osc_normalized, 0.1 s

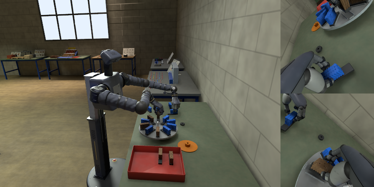R 436 154 937, 0 0 -100, 98 21 0, 17, tips 15 31 124, 24 62 125, 6 63 125, -10 40 61, -21 40 56. L 542 410 867, 0 0 -100, -37 93 0, 17, tips 15 -30 124, 23 -62 125, 7 -62 125, -10 -41 61, -21 -40 56. Base. Camera 761 -1270 1645, -31 89 -33, 95 32 -3

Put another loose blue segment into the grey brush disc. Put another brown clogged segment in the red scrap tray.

[0.011, -0.092, 0.072, 0.000, 0.000, 0.000, 0.96, -0.005, -0.008, 0.005, 0.000, 0.000, 0.000, 0.002, 0.008, 0.001, 0.001, -0.001, -0.016, 0.000, 0.000, 0.000, -0.020, -0.043, 0.065, 0.000, 0.001, 0.072, 0.96, 0.000, 0.000, 0.000, 0.000, 0.000, 0.000, 0.000, 0.000, 0.000, 0.001, -0.006, -0.016, 0.000, 0.000, 0.000, 0.000, 0.000, 0.000]
